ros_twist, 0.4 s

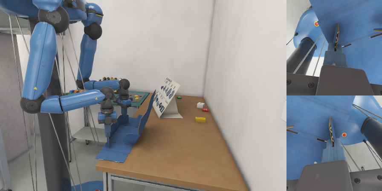R 260 -112 66, 0 0 -100, -91 -41 0, 2. L 295 169 64, 0 1 -100, 77 -64 0, 2. Base. Camera 512 -944 507, -8 96 -25, 100 9 3

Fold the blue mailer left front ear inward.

right_twist: {linear: {x: 0.022, y: 0.008, z: -0.001}, angular: {x: 0.01, y: 0.01, z: 0.72}}
right_gripper: {position: 0.000}
left_twist: {linear: {x: 0.009, y: -0.017, z: -0.001}, angular: {x: 0.00, y: 0.01, z: -0.67}}
left_gripper: {position: 0.000}
cmd_vel: {linear: {x: 0.000, y: 0.000}, angular: {z: 0.000}}
